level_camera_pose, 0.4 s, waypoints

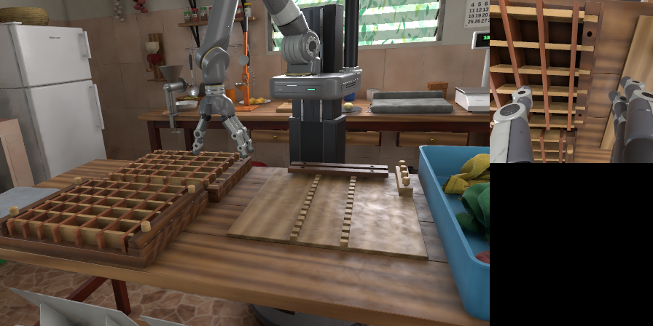R -100 299 1106, 0 100 -1, 95 0 -32, 144, tips 0 -85 179, 30 94 177, 0 81 181, -30 93 178. Base. Camera 418, -2 30 95, 100 6 0
R475575526500600499595500468144t500500500i500500500m500500500r500500500 B500500500

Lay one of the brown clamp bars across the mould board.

R476575526500600499594500467149t500501497i500488501m500501497r500490501
